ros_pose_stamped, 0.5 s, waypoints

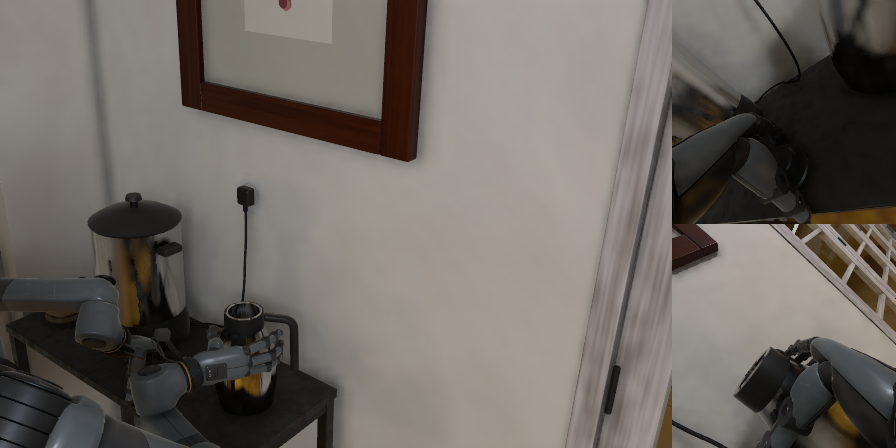R 650 -10 158, 91 41 -1, 41 -91 1, 96, tips 17 -21 117, 30 115 118, 6 116 120, -19 116 116. L 539 181 16, 1 1 -100, -95 -31 -1, 96, tips 17 10 123, 29 -102 124, 6 -103 125, -13 -40 67. Camera -220 -898 922, 73 56 -39, 62 -79 2
right_pose: {position: {x: 0.6502, y: -0.0100, z: 0.1576}, orientation: {x: -0.694, y: -0.151, z: -0.689, w: 0.146}}
right_gripper: {position: 0.0960}
right_thumb: {thumb_x: 0.0170, thumb_y: -0.0213, thumb_z: 0.1172}
right_index: {index_x: 0.0301, index_y: 0.1149, index_z: 0.1183}
right_middle: {middle_x: 0.0056, middle_y: 0.1160, middle_z: 0.1198}
right_ring: {ring_x: -0.0189, ring_y: 0.1158, ring_z: 0.1160}
left_pose: {position: {x: 0.5393, y: 0.1807, z: 0.0157}, orientation: {x: -0.810, y: 0.587, z: -0.002, w: 0.006}}
left_gripper: {position: 0.0960}
left_thumb: {thumb_x: 0.0168, thumb_y: 0.0098, thumb_z: 0.1229}
left_index: {index_x: 0.0287, index_y: -0.1024, index_z: 0.1243}
left_middle: {middle_x: 0.0056, middle_y: -0.1030, middle_z: 0.1245}
left_ring: {ring_x: -0.0131, ring_y: -0.0400, ring_z: 0.0671}

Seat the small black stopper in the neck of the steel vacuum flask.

right_pose: {position: {x: 0.6501, y: -0.0101, z: 0.1570}, orientation: {x: -0.694, y: -0.151, z: -0.688, w: 0.146}}
right_thumb: {thumb_x: 0.0170, thumb_y: -0.0193, thumb_z: 0.1177}
right_index: {index_x: 0.0288, index_y: 0.1066, index_z: 0.1239}
right_middle: {middle_x: 0.0056, middle_y: 0.1078, middle_z: 0.1244}
right_ring: {ring_x: -0.0176, ring_y: 0.1073, ring_z: 0.1207}
left_pose: {position: {x: 0.5397, y: 0.1809, z: 0.0161}, orientation: {x: -0.810, y: 0.586, z: -0.002, w: 0.005}}
left_gripper: {position: 0.0819}
left_thumb: {thumb_x: 0.0169, thumb_y: 0.0031, thumb_z: 0.1237}
left_index: {index_x: 0.0273, index_y: -0.0922, index_z: 0.1245}
left_middle: {middle_x: 0.0056, middle_y: -0.0954, middle_z: 0.1245}
left_ring: {ring_x: -0.0131, ring_y: -0.0400, ring_z: 0.0672}
